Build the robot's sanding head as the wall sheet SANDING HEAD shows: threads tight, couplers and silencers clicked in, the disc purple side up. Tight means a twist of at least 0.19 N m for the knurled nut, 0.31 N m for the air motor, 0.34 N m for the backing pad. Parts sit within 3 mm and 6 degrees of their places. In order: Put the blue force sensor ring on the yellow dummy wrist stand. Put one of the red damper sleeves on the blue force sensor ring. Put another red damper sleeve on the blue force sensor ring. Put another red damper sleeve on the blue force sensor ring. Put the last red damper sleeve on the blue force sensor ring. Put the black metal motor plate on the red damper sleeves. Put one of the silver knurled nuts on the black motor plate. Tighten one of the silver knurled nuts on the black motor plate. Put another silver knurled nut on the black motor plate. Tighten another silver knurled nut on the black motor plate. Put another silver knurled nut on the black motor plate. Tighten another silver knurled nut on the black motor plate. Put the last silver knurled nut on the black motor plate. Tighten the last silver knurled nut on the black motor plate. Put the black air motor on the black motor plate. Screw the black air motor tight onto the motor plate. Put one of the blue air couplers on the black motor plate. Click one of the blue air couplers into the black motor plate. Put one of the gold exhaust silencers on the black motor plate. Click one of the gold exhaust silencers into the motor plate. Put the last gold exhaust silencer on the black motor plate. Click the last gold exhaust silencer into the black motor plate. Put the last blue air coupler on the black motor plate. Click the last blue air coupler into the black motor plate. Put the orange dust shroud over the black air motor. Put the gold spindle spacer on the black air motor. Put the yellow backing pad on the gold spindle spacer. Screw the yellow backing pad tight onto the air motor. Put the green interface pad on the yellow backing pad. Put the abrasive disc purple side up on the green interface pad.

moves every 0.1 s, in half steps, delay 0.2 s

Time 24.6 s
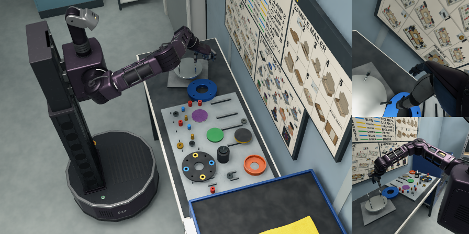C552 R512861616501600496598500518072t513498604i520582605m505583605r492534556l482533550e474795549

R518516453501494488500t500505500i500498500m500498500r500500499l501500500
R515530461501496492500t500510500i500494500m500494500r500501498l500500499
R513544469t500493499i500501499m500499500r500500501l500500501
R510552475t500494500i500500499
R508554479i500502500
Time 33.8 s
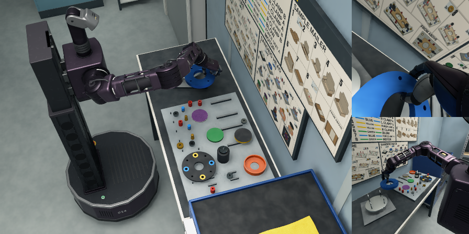C552 R518864599494600503599505514035t512515605i519562605m505562605r491536547l482535543e474797534

R483482531
R481490535
R479494536
R479496538
R481496539
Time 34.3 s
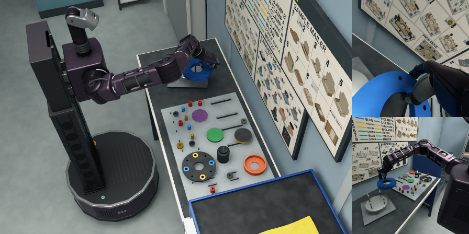C552 R516860606494600502599505514035t512515605i519562605m505562605r491536547l482535543e474795539

R481496539
R481496537
R481496537
R479496538
R479496540
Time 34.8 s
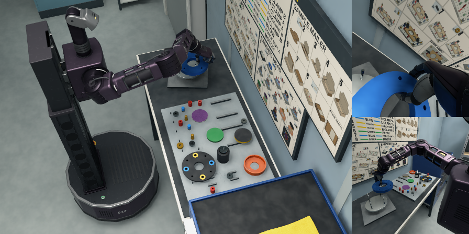C552 R511860615494600502599505514035t512515605i519562605m505562605r491536547l482535543e474795547

R479496538t505539484m500483494
R481498537
R483502535
R485504533
R488504527
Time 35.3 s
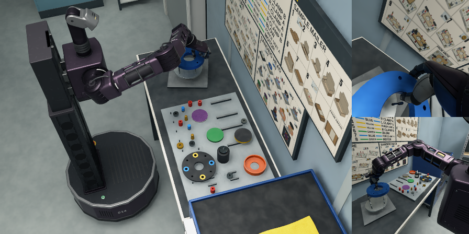C552 R507861626494600502599505514035t513515605i519562605m505562605r491536547l482535543e473796557

R490504521
R493504515
R495504512
R495500508
hold
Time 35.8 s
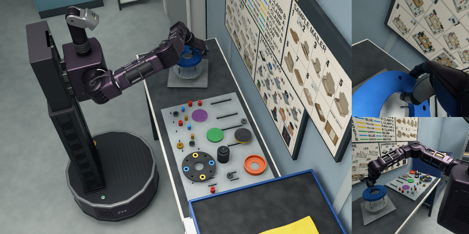C552 R505863631494600502599505514035t513515605i519562605m505562605r491536547l482535543e472798563

R498496502
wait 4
R496496500
R496498500
R498500500
R498504500500498504500
